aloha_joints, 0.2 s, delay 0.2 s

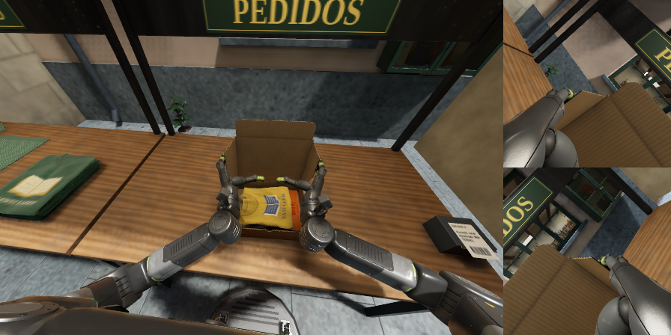R joints 31 39 -68 122 135 71 -5, 481 -96 1056, 79 61 0, 61 -79 0, 96, tips 15 -36 106, 21 132 105, 4 132 108, -12 131 104, -31 125 84. L joints 15 25 -51 121 127 65 -21, 476 79 1056, 83 -55 0, -55 -83 -1, 96, tips 15 36 106, 21 -130 106, 4 -130 108, -12 -130 105, -31 -125 83. Torso joints 370. Base. Camera 72 9 1463, 69 8 -72, 11 -99 0
[0.262, 0.435, -0.887, 2.112, 2.224, 1.129, -0.360, 1.00, 0.015, 0.036, 0.106, 0.021, -0.130, 0.106, 0.004, -0.130, 0.108, -0.012, -0.130, 0.105, -0.031, -0.125, 0.083, 0.548, 0.679, -1.190, 2.131, 2.355, 1.247, -0.096, 1.00, 0.015, -0.036, 0.106, 0.021, 0.132, 0.105, 0.004, 0.132, 0.108, -0.012, 0.131, 0.104, -0.031, 0.125, 0.084, 0.370, 0.000, 0.000, 0.000]

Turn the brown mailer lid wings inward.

[0.247, 0.567, -0.891, 2.182, 2.312, 0.984, -0.323, 1.00, 0.015, 0.036, 0.106, 0.020, -0.126, 0.109, 0.004, -0.130, 0.108, -0.012, -0.130, 0.105, -0.031, -0.126, 0.083, 0.543, 0.802, -1.204, 2.188, 2.360, 1.074, -0.028, 1.00, 0.016, -0.037, 0.106, 0.021, 0.128, 0.108, 0.004, 0.130, 0.109, -0.012, 0.131, 0.105, -0.031, 0.126, 0.083, 0.370, 0.000, 0.000, 0.000]
